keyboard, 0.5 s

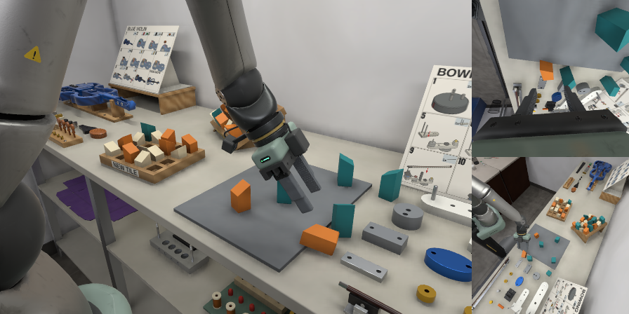R 116 298 495, 52 84 -18, 41 -6 91, 54. Base. Camera 406, -2 41 91, 100 4 0

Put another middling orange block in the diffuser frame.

> d15 f6 s12 k1 l1
